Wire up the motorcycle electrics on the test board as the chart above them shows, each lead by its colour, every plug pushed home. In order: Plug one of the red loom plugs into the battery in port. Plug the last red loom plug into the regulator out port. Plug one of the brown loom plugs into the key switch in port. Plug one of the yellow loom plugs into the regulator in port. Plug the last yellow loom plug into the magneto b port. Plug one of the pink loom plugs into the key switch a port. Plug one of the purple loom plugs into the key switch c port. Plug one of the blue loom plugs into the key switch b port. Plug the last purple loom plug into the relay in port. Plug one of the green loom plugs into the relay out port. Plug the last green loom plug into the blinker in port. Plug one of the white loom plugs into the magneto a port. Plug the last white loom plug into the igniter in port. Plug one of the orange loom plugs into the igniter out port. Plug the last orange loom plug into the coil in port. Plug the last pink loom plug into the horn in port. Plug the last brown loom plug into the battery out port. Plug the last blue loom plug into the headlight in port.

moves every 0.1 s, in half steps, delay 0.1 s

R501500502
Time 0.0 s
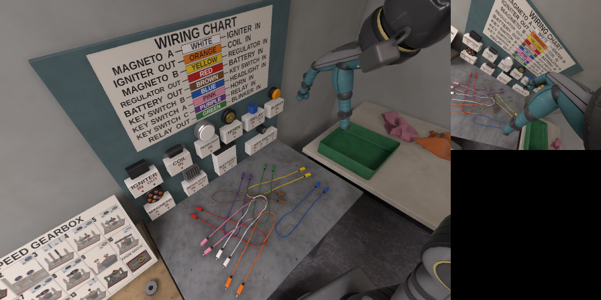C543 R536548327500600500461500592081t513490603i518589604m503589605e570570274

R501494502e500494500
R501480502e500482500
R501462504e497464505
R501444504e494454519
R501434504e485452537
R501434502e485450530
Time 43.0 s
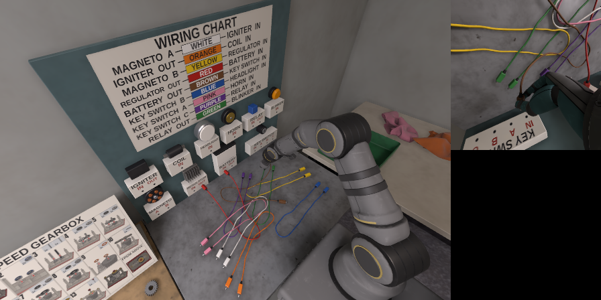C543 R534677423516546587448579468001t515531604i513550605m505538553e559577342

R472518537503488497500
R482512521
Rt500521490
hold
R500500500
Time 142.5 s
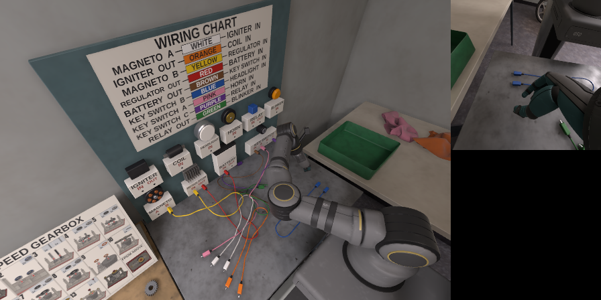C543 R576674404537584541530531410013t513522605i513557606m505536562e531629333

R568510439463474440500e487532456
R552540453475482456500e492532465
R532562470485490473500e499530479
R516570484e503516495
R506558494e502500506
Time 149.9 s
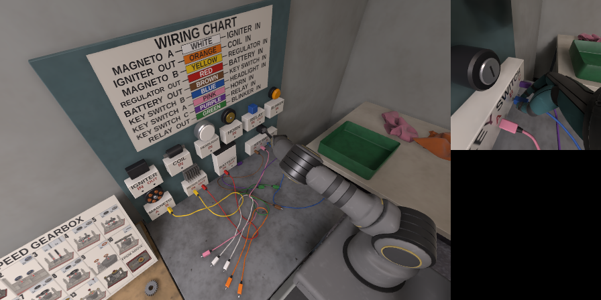C543 R543679449455576547582514556001t512530604i513550606m505538553e540602343

R487500513t505518493
hold
Rt506517493i504480491
hold
Rt506516494i503481492
hold
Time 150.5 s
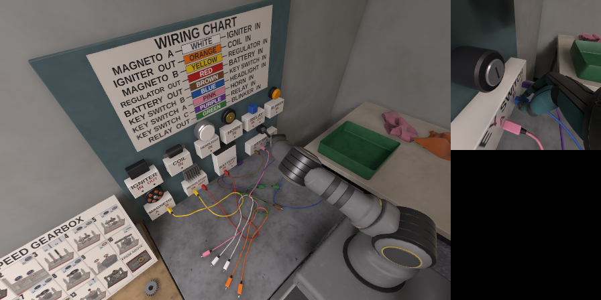C543 R542679450455576547582514556000t511531603i513550606m505538553e540603343

Rt507517494i503479491
R495498504t503508498i495489496
R499498498t501500500i494500500
R510498491t501499500i499501500
R517490482t501499500i500502500
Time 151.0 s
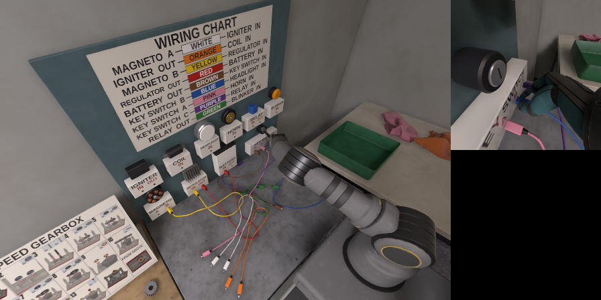C543 R542679451454575547581514556002t510530604i514551606m505538553e540603343

R527474472t500498499i500501499
R533456460t500498500i500502500
R529440440t501494500i500505500m500499504
R517426418i499504500m500500505
R489426398m500500506
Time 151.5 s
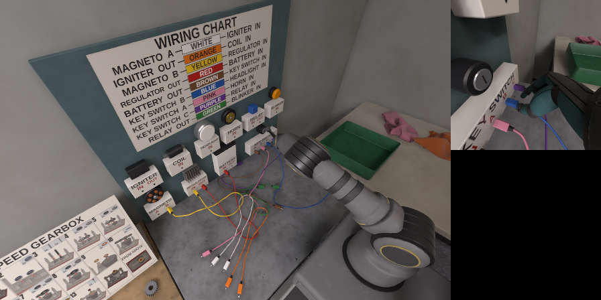C543 R546673444454575548581514556006t511527604i514555606m505537553e543592341

R460436387500500500500m500500505
R450454401t501499501m500500502
R462472437m500500502
Rm500500502
R496496493m500500503
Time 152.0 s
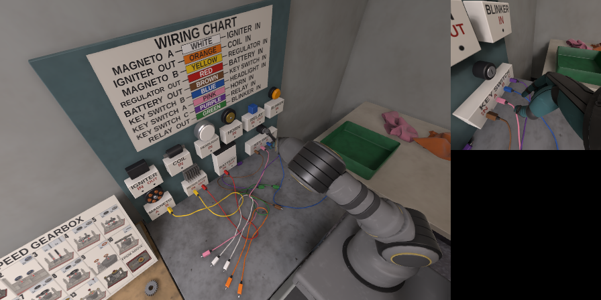C543 R541662425454575548581514557012t512522605i513557606m505537560e539581321

Rm500500502
hold
R494504496503500501500t500504500i499496500
R466524473511498503500t500506500i500494500
R435548450523498507500t500506500i500494500
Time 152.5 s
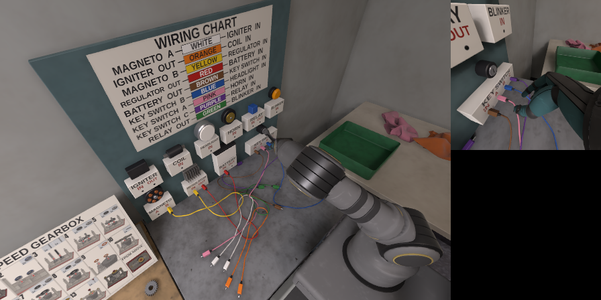C543 R540661424454575548581514557011t513523605i513557606m505537562e538581320

R411578441537496511500t500506500i501493500
R400596451545496515500t500507498i501492498
R401602480545496515500t500502500i500497500
R404598509540496514500t500501500i500499500e450634508
R420584531528498510500
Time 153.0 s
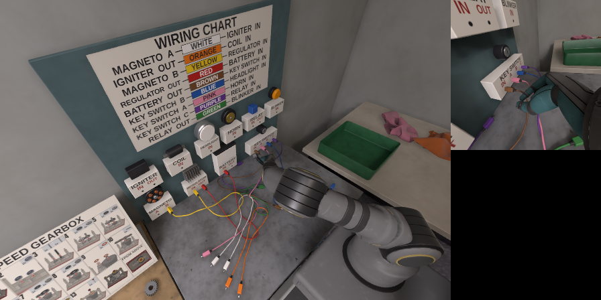C543 R523675416448559562579505561000t513532604i514546605m505537562e529593314

R435566545519498506500
R453548543
R468532538
R480518523
hold
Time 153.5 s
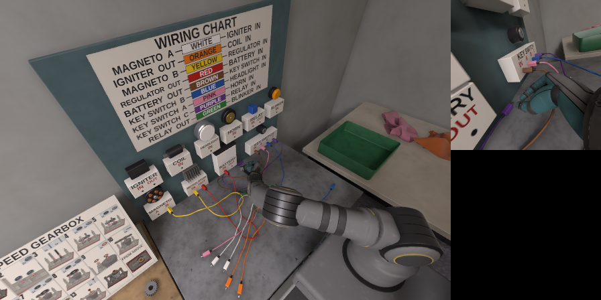C543 R510688423446547569579500562000t513531605i514548606m505537562e525612320

hold
hold
hold
R482506523500504500500
R466512543500508500500
R459516549500512500500
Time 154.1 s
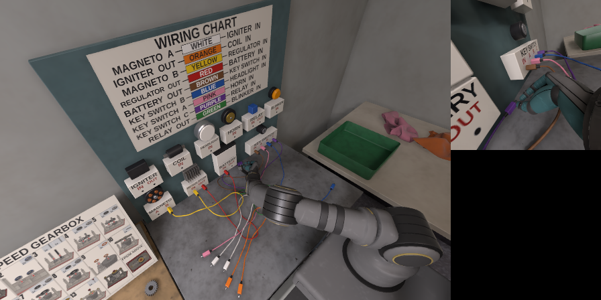C543 R508689425446547569579500562000t513531605i514548606m505537562e526614322

R468516542500512500500
R481516525
R490516514
R496514508
R499512504
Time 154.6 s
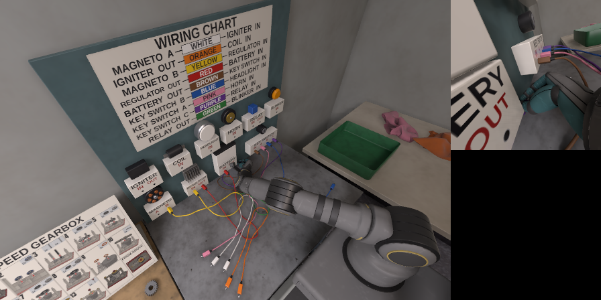C543 R502692433450547573583500556000t513532605i514548606m505537562e529619331

R501510502t500499500
R504510499
R508510493498496501500t498499500
R516510484498492501500t498499500
R525508473498488501500t497499500i499501500
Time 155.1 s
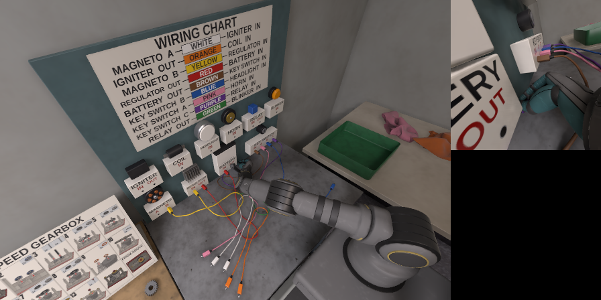C543 R503693432450546573582500557000t515531604i514547605m505537562e529620331

R531508467498484501500t496499500
R536508461497482499500
R540506462497482499500i498503500
R542498461500484500500t501500500i499501500
R542498461500484500500i500501500
